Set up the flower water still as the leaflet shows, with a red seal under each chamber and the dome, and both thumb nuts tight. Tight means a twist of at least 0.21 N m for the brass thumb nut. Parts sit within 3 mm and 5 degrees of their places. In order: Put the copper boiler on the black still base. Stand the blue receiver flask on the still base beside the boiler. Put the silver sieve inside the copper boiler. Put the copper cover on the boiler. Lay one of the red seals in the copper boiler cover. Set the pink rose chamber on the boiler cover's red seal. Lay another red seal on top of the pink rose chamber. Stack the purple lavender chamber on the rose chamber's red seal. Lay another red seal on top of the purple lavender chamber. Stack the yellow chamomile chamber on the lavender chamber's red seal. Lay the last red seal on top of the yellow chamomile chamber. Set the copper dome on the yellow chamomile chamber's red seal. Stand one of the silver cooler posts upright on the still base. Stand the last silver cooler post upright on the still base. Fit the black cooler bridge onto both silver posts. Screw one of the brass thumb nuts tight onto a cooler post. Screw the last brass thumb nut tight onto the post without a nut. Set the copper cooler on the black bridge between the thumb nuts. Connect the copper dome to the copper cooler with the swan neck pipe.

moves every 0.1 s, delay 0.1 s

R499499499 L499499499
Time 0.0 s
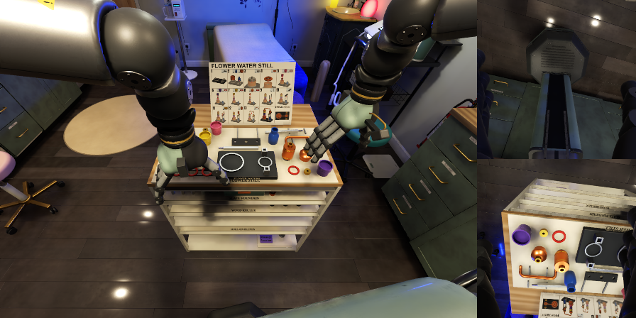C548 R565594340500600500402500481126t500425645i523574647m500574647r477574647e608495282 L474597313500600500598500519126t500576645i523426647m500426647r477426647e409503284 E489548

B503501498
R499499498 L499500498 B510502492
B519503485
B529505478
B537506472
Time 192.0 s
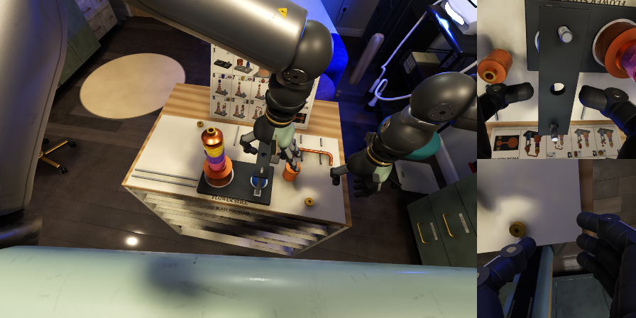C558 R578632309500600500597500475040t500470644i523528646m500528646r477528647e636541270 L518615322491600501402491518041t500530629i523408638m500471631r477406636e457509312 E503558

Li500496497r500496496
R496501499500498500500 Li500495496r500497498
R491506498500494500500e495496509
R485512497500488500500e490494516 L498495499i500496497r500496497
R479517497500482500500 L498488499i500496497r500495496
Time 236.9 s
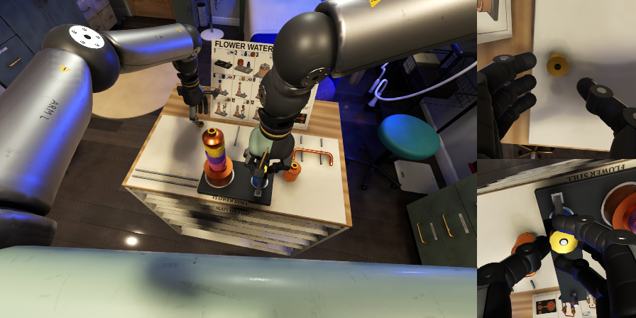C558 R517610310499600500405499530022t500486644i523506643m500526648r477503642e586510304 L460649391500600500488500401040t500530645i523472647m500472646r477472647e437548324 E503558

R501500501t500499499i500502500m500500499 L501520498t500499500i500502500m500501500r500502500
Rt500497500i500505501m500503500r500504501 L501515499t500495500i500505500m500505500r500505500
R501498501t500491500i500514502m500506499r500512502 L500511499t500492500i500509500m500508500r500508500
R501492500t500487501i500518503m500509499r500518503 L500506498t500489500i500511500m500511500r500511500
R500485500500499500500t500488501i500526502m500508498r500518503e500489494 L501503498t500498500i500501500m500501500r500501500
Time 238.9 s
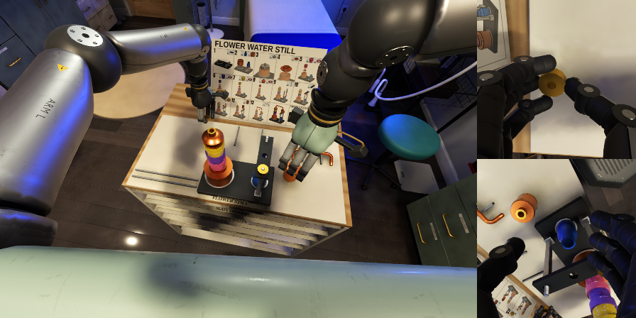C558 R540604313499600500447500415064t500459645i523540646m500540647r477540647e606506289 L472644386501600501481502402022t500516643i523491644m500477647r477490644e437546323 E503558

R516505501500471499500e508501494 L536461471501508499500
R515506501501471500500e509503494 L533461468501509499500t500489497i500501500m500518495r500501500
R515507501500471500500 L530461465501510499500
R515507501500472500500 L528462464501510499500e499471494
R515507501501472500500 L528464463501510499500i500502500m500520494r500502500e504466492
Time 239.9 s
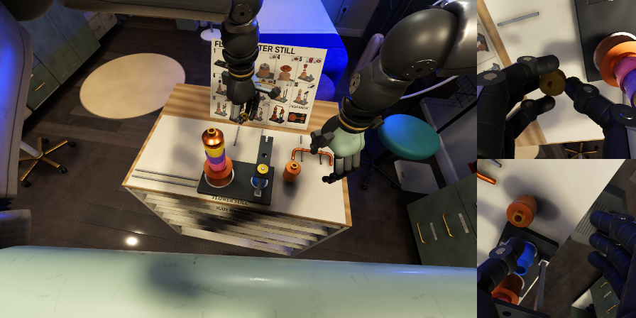C558 R556613316499600500546500411064t500459645i523540646m500540647r477540647e616510284 L505607351505600507450508414021t500516644i523493644m500477648r477493644e435518317 E503558

R515512503501471500500e512518499 L536480467501507499500e524485493
R515512503501471500500 L528486475500506499500
R514512504500471499500 L520492483500505500500
R513512505500471499500 L510501491
R513512504500471500500e508513498 L502507496500501499500
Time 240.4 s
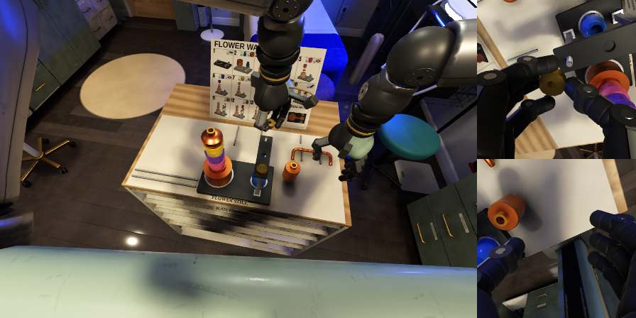C558 R564620318500600500586500448064t500459645i523540646m500540647r477540647e621517283 L521600338505600507440509420021t500516644i523493644m500477648r477493644e446510314 E503558

R514512504501472500500e510517497 L499506499
R514512504501471500500 L499502499
R515512505500471500500
R515512505500471500500e506512498
R514512505501473499500e508517498
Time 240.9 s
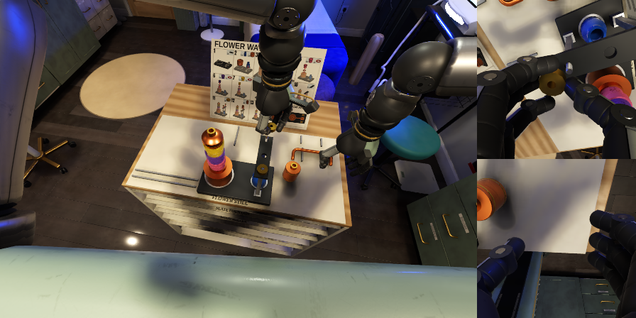C558 R573627321499600499600501501064t500459645i523540646m500540647r477540647e625523280 L521602337506600507440510421021t500516644i523493644m500477648r477493644e447511314 E503558

R512510505501475499500e505512499
R509507504500480500500
R506505502500487500500 Lt500489496i500501500m500521493
R503503501500492500500
R502501500500496500500
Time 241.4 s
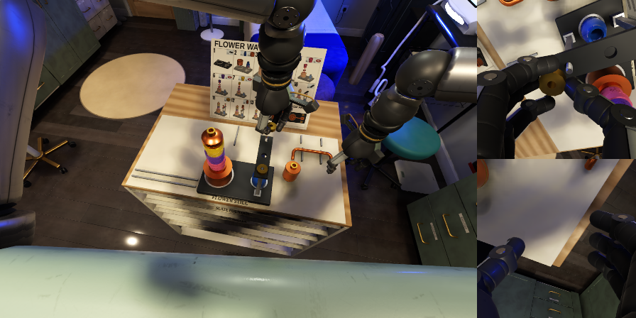C558 R579632324500600500593500536064t500459645i523540646m500540647r477540647e628528279 L521602337506600507440510421021t500516644i523493644m500477648r477493644e447511314 E503558

hold
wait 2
Lt500489496
Li500499500
L499499500t500490497m500520493
hold
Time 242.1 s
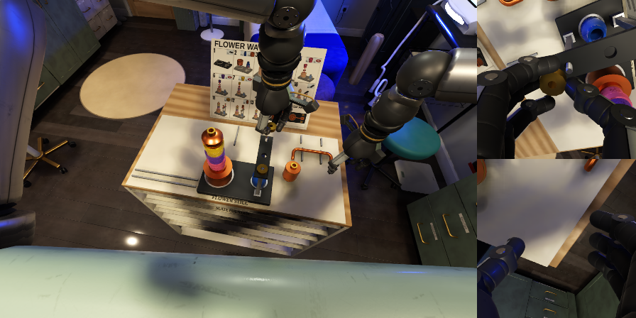C558 R580632324500600499592501538064t500459645i523540646m500540647r477540647e628528279 L521602337506600507440510421021t500516645i523494644m500478648r477493644e447511314 E503558

hold
hold
L498500498m500519493
L497501496t500490497r500499501
L496502495501500501500t500491497i500499501m500518494
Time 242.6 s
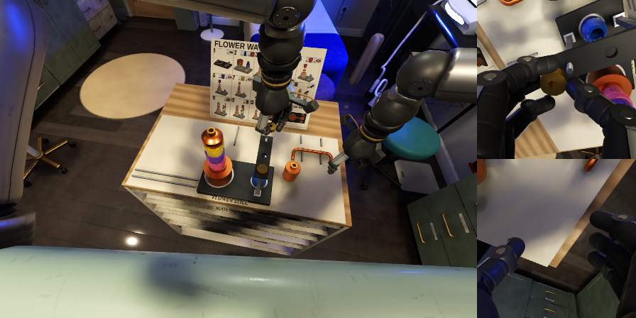C558 R580632324500600499592501538064t500459645i523540646m500540647r477540647e628528279 L521602337506600507440510421021t500517645i523493644m500479648r477493644e446511314 E503558

L496502495
L496502495m500516495r500499500
L496502495t500491497i500499500m500515495
L496502495t500492497m500514495r500499500
L497502495i500499500m500515495
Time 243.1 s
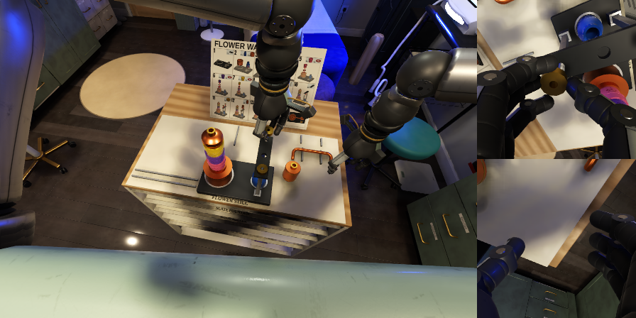C558 R580632324500600499592501538064t500459645i523540646m500540647r477540647e628528279 L519604335505600508440510421022t500518645i523492645m500479648r477491645e446511315 E503558

L497503496m500516495
L498504497t500490497
L499504498
L499504498t500490496i500501500r500501500
L499504499
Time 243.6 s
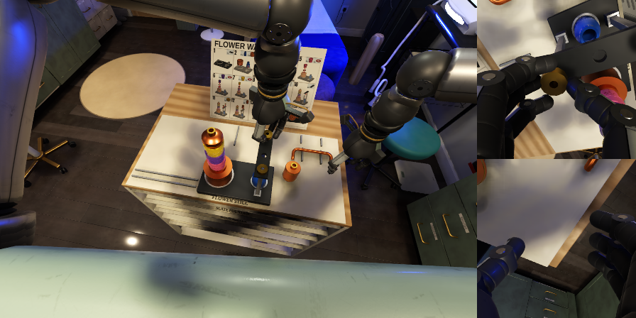C558 R580632324500600499592501538064t500459645i523540646m500540647r477540647e628528279 L519606334505600508440509421022t500518646i523491645m500479648r477491645e445513315 E503558

L499504499
L499504499t500491497
L499504499
L499504499t500492497i500499500r500499500
L499504499
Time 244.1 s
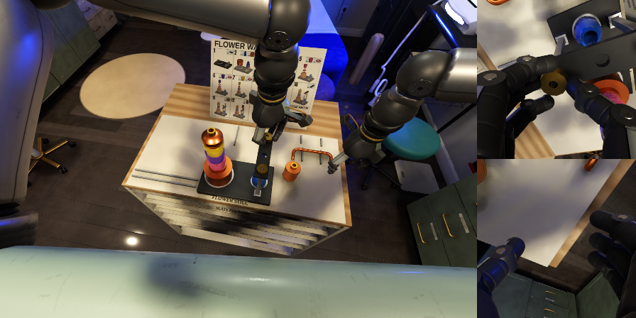C558 R580632324500600499592501538064t500459645i523540646m500540647r477540647e628528279 L519609334505600508440510421021t500518645i523492645m500479648r477492645e446514316 E503558

L499499499
hold
hold
hold
hold
hold
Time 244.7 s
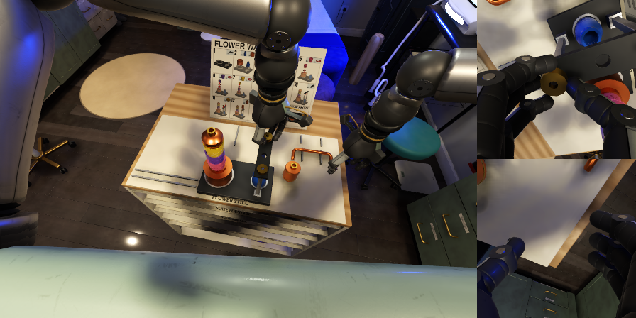C558 R580632324500600499592501538064t500459645i523540646m500540647r477540647e628528279 L519609334505600508440509421021t500518645i523491645m500479648r477491645e446514316 E503558

L498500499499524501500t500490497i500501500m500517494r500501500
L497500500499549502500t500488496i500502500m500518494r500502500
L497500501499557502500i500502499m500518493e502489495
L498500502499558502500
L499500501500559502500t500490497m500516495e511487492
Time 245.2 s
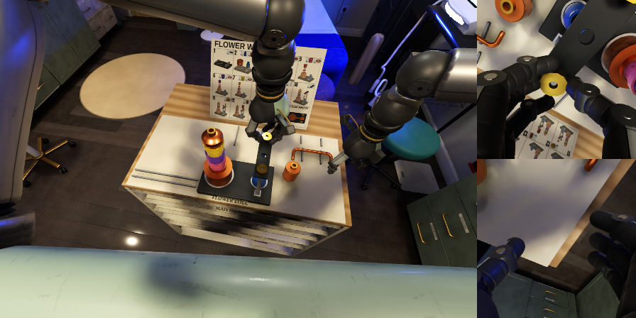C558 R580632324500600499592501538064t500459645i523540646m500540647r477540647e628529279 L519609335506600502403506476021t500517645i523493644m500479647r477492645e446512315 E503558

L500499501500559502500i500499501r500499500
L500499501500558502500t500491497
L500500501501558502500e518487490
L500500500502558501500t500491497i500499500m500515495r500499500
L500499499502558501500t500492497m500514496r500499500e517485487
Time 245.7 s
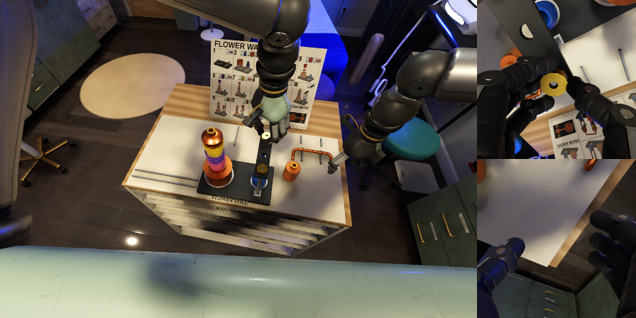C558 R580632324500600499592501538064t500459645i523540646m500540647r477540647e628528279 L519609336502600498435503576021t500518645i523492645m500479647r477492645e453504310 E503558

L500499499502559501500i500499500
L500500499502558500500m500515495
L500500499501558500500e514488486
L500500499501557500500t500490497m500516495
L500500498501557500500t500489496i500501500m500516495r500501500
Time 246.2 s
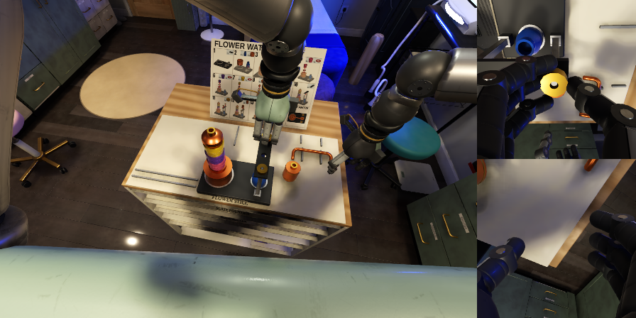C558 R580632324500600499592501538064t500459645i523540646m500540647r477540647e628528279 L520609336500600500538500592022t500518645i523491645m500479647r477491645e460496303 E503558

L500500498500556500500e506497496
L499500498500557500500e502501501
L499500498500557499500e500502502
L499500498500558499500e499503502
L499500497500559500500e501502501
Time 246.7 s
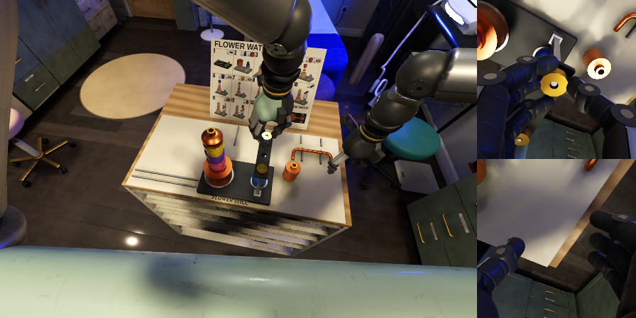C558 R580632324500600499592501538064t500459645i523540646m500540647r477540647e628528279 L520609335500600500600500499021t500518645i523492645m500479647r477492645e463494300 E503558

L499500497501558500500t500490497i500499500m500515496r500499500e503501500
L498501497500558500500t500491497m500515495e501501501
L498501498500558500500
L498501498500557500500t500492497m500513496e502500499
L498500497500556500500t500497499m500505499
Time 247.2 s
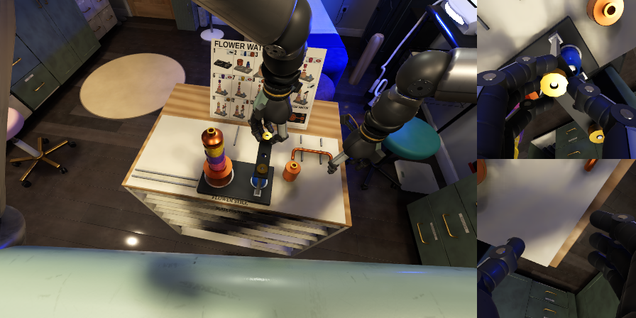C558 R580632324500600499592501538064t500459645i523540646m500540647r477540647e628528279 L520609335500600500556501417021t500518645i523492645m500479647r477491645e464493298 E503558

L497501498499556500500t500501500m500500501
L497501498499539500500m500499500
L498500498500516499500t500501500i500499500r500499500
L499499499t500501500i500498500m500500499r500498500
Lt500503500i500497500m500499500r500497500
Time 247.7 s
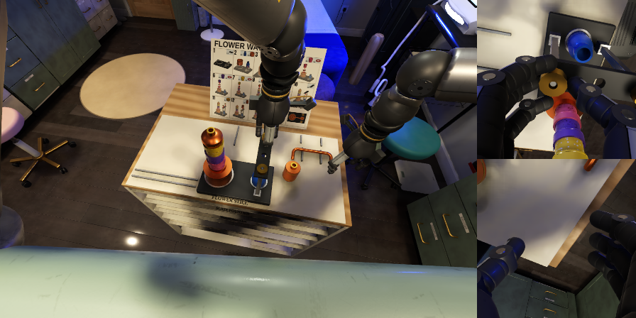C558 R579632324500600499592501538064t500459645i523540646m500540647r477540647e628528279 L519609334500600500492500400026t500520646i523491645m500476648r477491645e466491295 E503558

Lt500506500i500492501m500495500r500492501
Lt500509499i500486501m500492499r500487501
Lt500507499i500486501m500494499r500487501
Li500490501m500497499r500490501
Lm500501500
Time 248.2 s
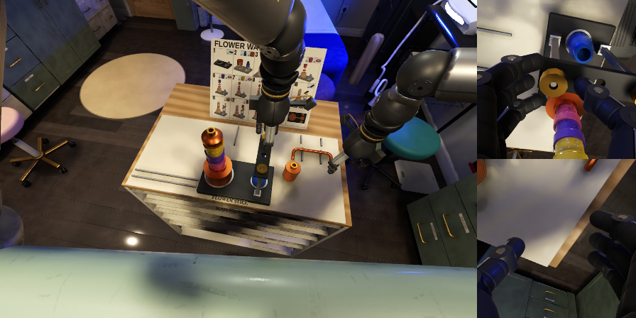C558 R579632324500600499592501538064t500459645i523540646m500540647r477540647e628528279 L520609334500600500492500400040t500528645i523476646m500470647r477477646e465491296 E503558

Li500497501m500502500
L499499499500501500500m500503500
L499499499500502500500i500499500m500503500
L499499500500496500500m500502500
L500500501500476500500e494510513
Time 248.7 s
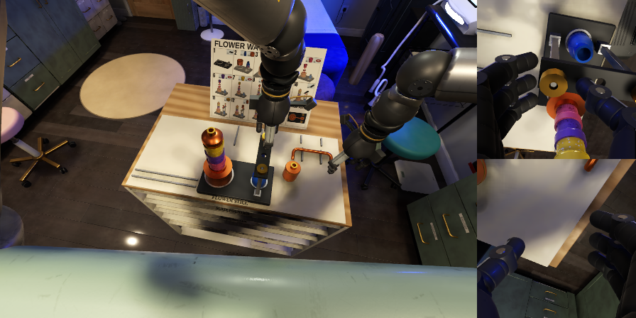C558 R580632324500600499592501538064t500459645i523540646m500540647r477540647e628528279 L520609334500600500491500400038t500529645i523474647m500473647r477474646e466491295 E503558

L502500502500456500500e488517520
L500500502500446500500
L499500501500445500500
L499499499500445500500
L498499498500445500500
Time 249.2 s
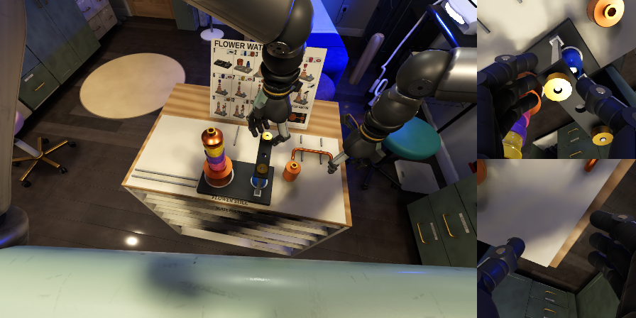C558 R580632324500600499592501538064t500459645i523540646m500540647r477540647e628528279 L520609335500600500577500436038t500529645i523474646m500473647r477474646e459498304 E503558

L498498499500445500500
L497499499500445500500
L497500500500446500500
L497500499500446500500
L498499498500445500500e497512508
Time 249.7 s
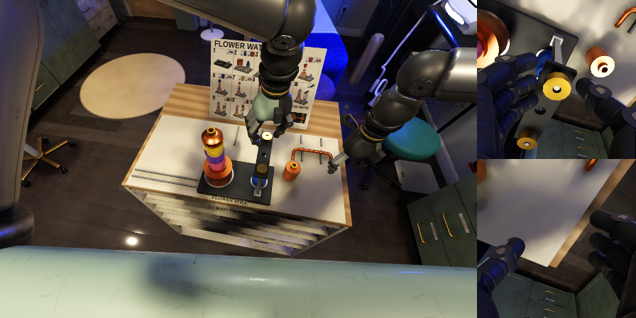C558 R580632324500600499592501538064t500459645i523540646m500540647r477540647e628528279 L520609336501600500597499524038t500529645i523474646m500473647r477474646e454504310 E503558

L498499497500445500500
L498499498500446500500
L498499498500446500500e499510506
L498500498500445500500
L498500497500444500500
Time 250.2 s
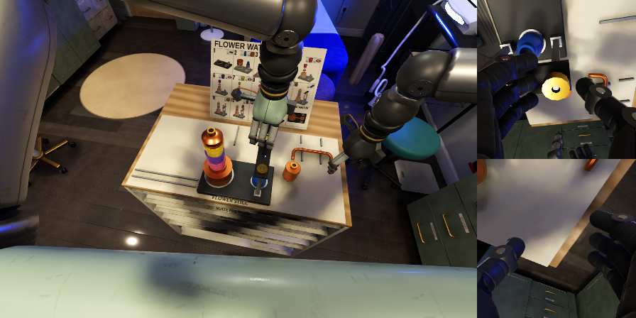C558 R580632324500600499592501538064t500459645i523540646m500540647r477540647e628528279 L519609335500600500519500598038t500529645i523474646m500473647r477474646e451512315 E503558

L499500498500445500500e500511505
L499499498500446500500e503503501
L500499497500445500500e504499499
L500499497500444500500e503501500
L500499498500445500500e502501500
